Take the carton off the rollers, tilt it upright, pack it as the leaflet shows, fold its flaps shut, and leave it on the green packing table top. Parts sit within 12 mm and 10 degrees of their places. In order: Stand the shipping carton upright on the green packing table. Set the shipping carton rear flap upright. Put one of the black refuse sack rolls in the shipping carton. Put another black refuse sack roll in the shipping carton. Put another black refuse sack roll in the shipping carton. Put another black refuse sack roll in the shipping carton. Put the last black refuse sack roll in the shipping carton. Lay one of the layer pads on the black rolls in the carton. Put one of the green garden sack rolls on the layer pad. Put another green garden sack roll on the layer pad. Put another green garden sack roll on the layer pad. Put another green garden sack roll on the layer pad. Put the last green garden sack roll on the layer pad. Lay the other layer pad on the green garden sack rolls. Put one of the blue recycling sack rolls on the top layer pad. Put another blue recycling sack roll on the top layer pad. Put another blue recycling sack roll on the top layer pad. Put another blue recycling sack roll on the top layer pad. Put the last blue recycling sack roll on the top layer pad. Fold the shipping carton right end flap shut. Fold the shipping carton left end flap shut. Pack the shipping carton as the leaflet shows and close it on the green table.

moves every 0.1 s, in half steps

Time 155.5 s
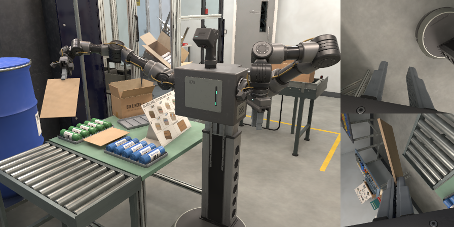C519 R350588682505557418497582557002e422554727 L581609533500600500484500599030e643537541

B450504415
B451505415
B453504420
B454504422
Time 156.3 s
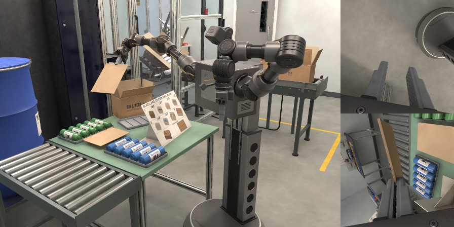C519 R407588794470557424521582553002e491554804 L553609561500600500527500596030e612537542

R498500495 B477502461
L498502495 B482501471
R494500493 B487501479
R498500495500498500500 B494501490
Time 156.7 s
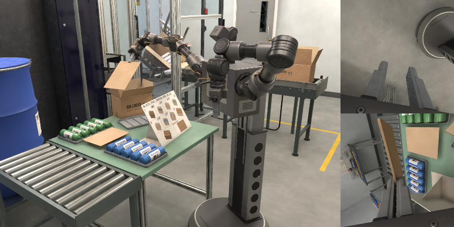C519 R425588814463557427526582551002e509554816 L549609568500600500536500593030e606537544

R496500494 L501502498 B503501491
L499502497 B514501483
R495502497 B527500467
B539499451
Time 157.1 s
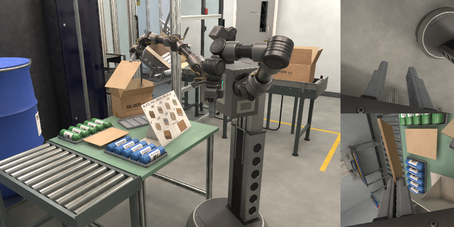C519 R426587817461557428527582550002e509554817 L542609568500600500539500592030e597537541

R494504504 L491502500 B551498438
B559497430
R496504503 L492500503 B565496423
R499502502 B567495420
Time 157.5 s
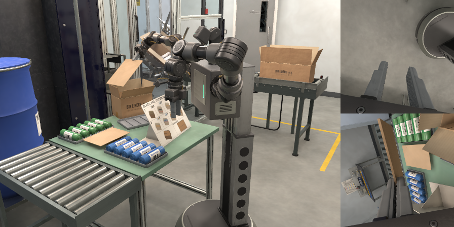C519 R429588838449557436536582545002e512554823 L498609572500600500555500584030e549537536

B568495420
B566495423
B561495429
B553496439
